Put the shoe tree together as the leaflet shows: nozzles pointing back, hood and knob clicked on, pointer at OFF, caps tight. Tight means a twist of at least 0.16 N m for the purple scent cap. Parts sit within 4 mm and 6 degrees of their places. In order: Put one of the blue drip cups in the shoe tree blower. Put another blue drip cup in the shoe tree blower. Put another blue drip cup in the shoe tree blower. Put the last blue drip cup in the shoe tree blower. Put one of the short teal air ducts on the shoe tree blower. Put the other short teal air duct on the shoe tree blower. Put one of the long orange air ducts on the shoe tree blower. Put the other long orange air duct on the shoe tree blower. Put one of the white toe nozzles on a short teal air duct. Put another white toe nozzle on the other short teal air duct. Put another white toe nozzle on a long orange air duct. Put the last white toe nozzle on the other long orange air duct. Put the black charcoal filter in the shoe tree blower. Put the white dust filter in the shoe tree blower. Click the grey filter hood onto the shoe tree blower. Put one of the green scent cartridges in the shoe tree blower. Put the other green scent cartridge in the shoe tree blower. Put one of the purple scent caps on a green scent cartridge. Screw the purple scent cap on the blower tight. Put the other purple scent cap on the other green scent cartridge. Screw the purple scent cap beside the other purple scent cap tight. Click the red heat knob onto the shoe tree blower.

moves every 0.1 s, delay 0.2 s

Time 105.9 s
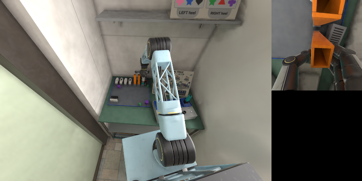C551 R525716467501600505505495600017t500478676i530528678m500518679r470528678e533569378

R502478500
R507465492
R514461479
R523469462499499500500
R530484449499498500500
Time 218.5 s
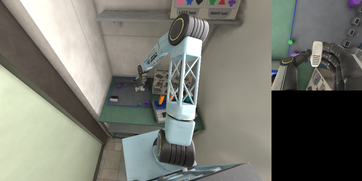C551 R515700418490599504471494595030t500472676i530525678m500526678r470526678e558539355

R537470474502465496500
R537471474502466496500e533479463
R536472474502467496500
R535473474503469497500e519478459
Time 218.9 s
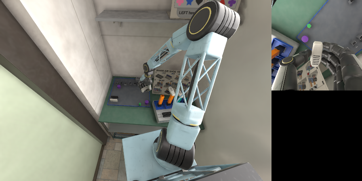C551 R529687408494600504429493570030t500472676i530525678m500526678r470526678e571530341

R533475476503471498500e507476458
R530476477503472498500e500477458
R527477478503473498500e496479459
R526478479503475499500e495481460
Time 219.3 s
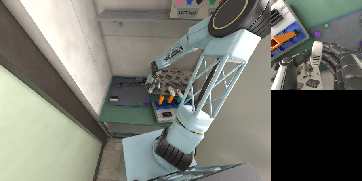C551 R541678399496600507408494540030t500472676i530525678m500526678r470526678e575523328

R525478481502477500500e495483463
R525479483502478500500e495485465
R525480483502479500500e493487466
R528484480502481500500e491488468
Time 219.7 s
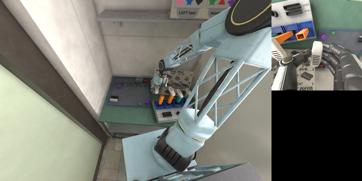C551 R553668390494599510400494502030t500472676i530525678m500526678r470526678e573513308

R528491479502484500500e492491475
R520505488501490500500e501498493
R509515496
R502514501
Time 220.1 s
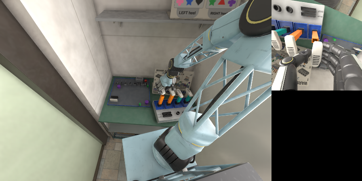C551 R563664383491599511402494480030t500472676i530525678m500526678r470526678e571510299

R500505501
hold
hold
hold
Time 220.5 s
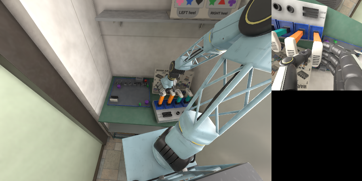C551 R563668383491599511402494479030t500472676i530525678m500526678r470526678e573511301

hold
R500500500
R498501502
R497502504
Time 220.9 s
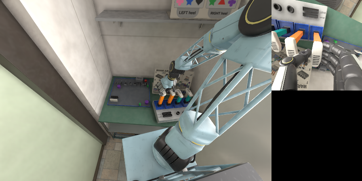C551 R563668383492599511402494480030t500472676i530525678m500526678r470526678e573511301

hold
hold
hold
hold
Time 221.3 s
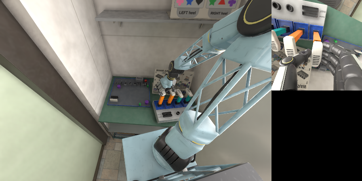C551 R563668384492599511402494480030t500472676i530525678m500526678r470526678e573511302

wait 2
R499501500
R499502501
R500504501
R500505500
R500506499
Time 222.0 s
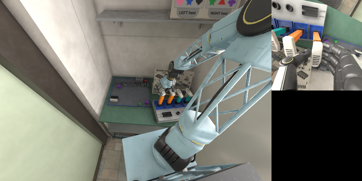C551 R562669384492599511402494480030t500472676i530525678m500526678r470526678e573511303

R500506500
R500506500
R500505500
R500505500
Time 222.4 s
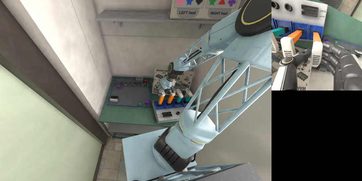C551 R562671384491599511402494480030t500472676i530525678m500526678r470526678e574512305

R500505500
R500506500
R500506500
R500504500
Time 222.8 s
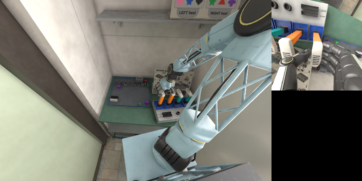C551 R562674384491599511402494480030t500472676i530525678m500526678r470526678e575513307

hold
R500501500
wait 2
Rt500509497i500496499m500495498r500494498
R500500500t500502500i500499500m500498500r500498500
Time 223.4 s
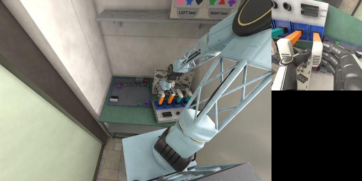C551 R562675384492599511402494480030t500472675i530525677m500526678r470526678e576514308

Rt500499500i500501500m500501500r500501500
hold
Rt500499500i500501500m500501500r500501500
Ri500501500m500501500r500501500
Rt500497500i500504500m500504500r500503500
Rt500492500i500507500m500507500r500507500
Rt500492500i500507500m500507500
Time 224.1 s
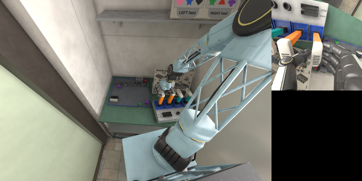C551 R562675384492599511402494480034t500470676i530527678m500528678r470528678e576514308

hold
Rt500499500i500501501m500501500r500500499
R500492500t500498500i500503501m500502500r500503500
R500482500t500495500i500506500m500506500r500506500
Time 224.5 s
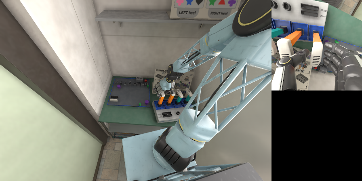C551 R562675384492599511402494480049t500463676i530534678m500535678r470535678e576514308

R495467502t500491500i500509500m500509500r500510500
R487456504t500489500i500511500m500511500r500511500
R474467509500501500500t500488500i500511500m500511500r500511500e481491484
R461490514499502500500t500488500i500512500m500511500r500511500e492500507
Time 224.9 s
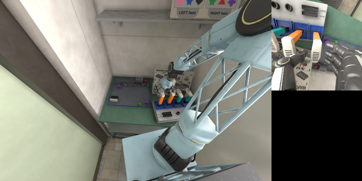C551 R561666385492599511402494480061t500457676i530541678m500541678r470541678e569510299

R453510518498502500500t500489500i500510500m500510500r500510500e502508528
R449519520498502500500e509514539
R445522520499503499500e515519547
R443525519499504499500e516525553
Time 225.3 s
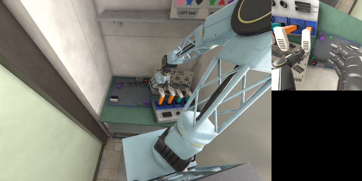C551 R546662390493599509402494482087t500444676i530554678m500554678r470554678e568512307

R441526519499504500500e513529556
R444524516499504500500e508530553
R449521515499503500500e495526546
R452519514499503500500e482521541
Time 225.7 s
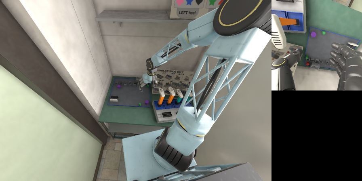C551 R523673398494600507401495488091t500442676i530556678m500556678r470556678e573523329

R450520514499503500500e472519538
R448521515500503500500e468521538
R448524517499503499500
R447526519499503499500
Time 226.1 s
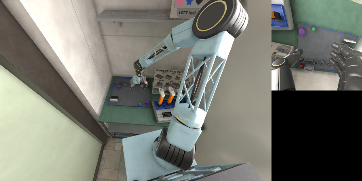C551 R505680403495600506400496492091t500442676i530556678m500556678r470556678e567529342

R443526520499504500500
R439525520499504500500
R436525520499504500500
R435527521499504499500e453540531
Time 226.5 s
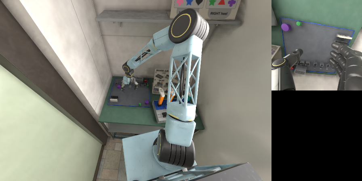C551 R481691412497600503400497497091t500442676i530556678m500556678r470556678e548544361

R436527521499504500500
R441527521499503500500
R448529519500503500500
R454532516
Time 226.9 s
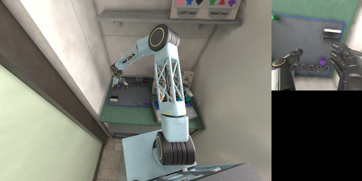C551 R455702420498600500400498503091t500442676i530556678m500556678r470556678e529561373

R468532510
R485529504501500501500
R497519501
hold
